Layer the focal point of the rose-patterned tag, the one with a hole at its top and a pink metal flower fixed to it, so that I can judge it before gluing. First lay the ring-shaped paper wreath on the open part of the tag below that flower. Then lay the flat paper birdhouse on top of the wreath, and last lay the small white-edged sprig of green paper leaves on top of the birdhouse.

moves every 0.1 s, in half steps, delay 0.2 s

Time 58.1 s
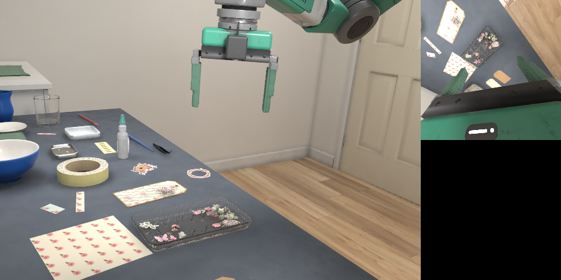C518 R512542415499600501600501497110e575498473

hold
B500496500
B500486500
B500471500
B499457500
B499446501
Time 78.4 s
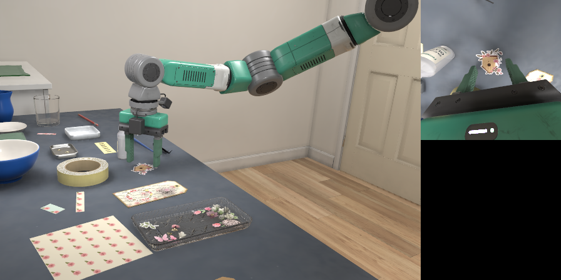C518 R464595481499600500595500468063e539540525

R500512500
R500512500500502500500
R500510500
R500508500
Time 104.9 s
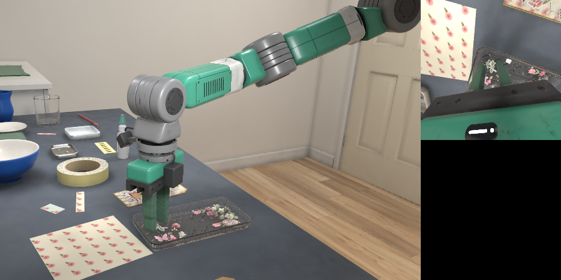C518 R482596408501600500544500590027e536526474

hold
R502506502
hold
hold
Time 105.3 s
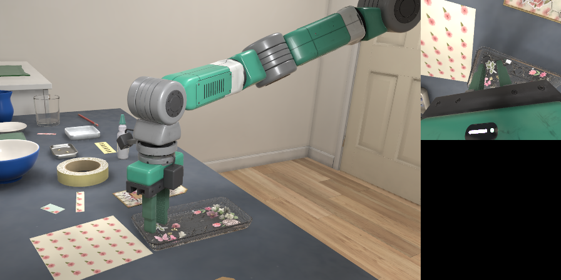C518 R482597408500600500544500590027e536526475

R502506502500500500497
hold
R502506502500500500497
hold
R500506502500500500497
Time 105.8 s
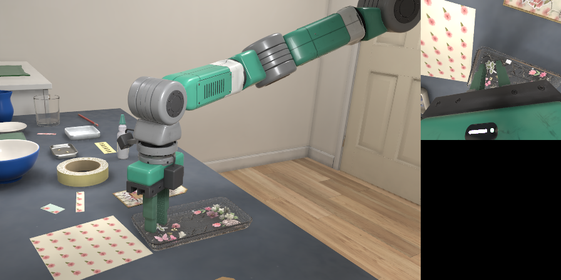C518 R482597408500600500544500590024e536527475

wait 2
R500500502500500500496
R500494502500500500509
R500480502e492488508
R498468502
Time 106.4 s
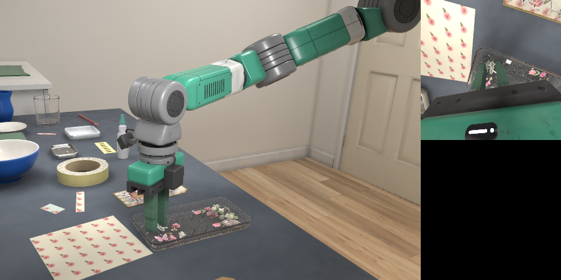C518 R482597408500600500544500590021e536527475

R494462514
R490464530
R477472554
R467482572
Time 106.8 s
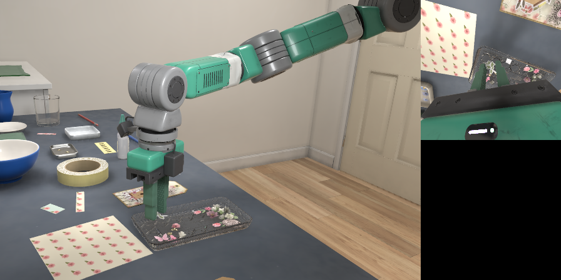C518 R481590410500600500544500590021e534525478

R463496587
R463504591e489506568
R465514589e491506560
R465520581e495506550
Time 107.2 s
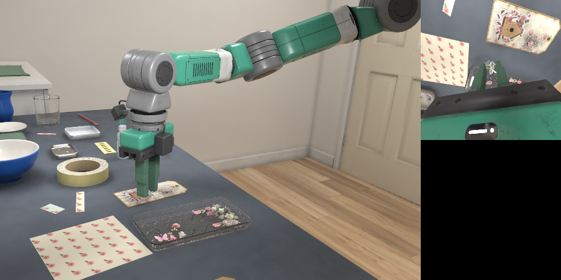C518 R475588425500600500544500590021e531526490

R471528566
R479530546
R490522524
hold
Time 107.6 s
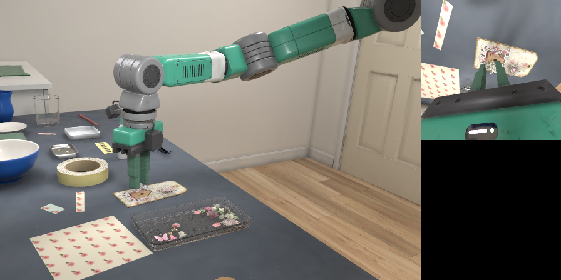C518 R468592441500600500544500590021e530527500

hold
hold
hold
R502508500
R502514498
